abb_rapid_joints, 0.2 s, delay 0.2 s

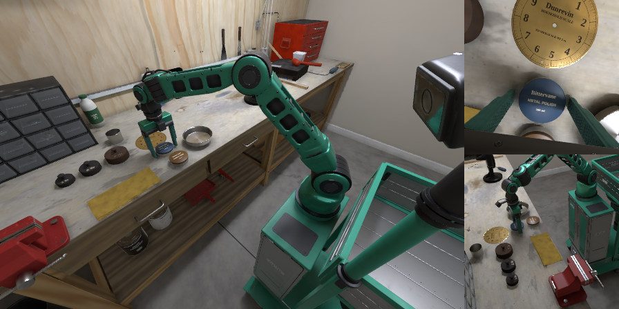R joints -25 39 8 71 14 70 14, 892 266 19, 0 0 -100, 5 -100 0, 103. Camera 217 508 556, 52 -54 -67, -72 -69 0
MoveAbsJ [-24.6,38.8,7.5,70.7,14.0,69.6,14.2], vmax, fine, tool0;
g_MoveTo 103.5;

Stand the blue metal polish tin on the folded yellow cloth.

MoveAbsJ [-24.6,38.8,7.5,70.6,14.0,69.7,14.1], vmax, fine, tool0;
g_MoveTo 85.4;
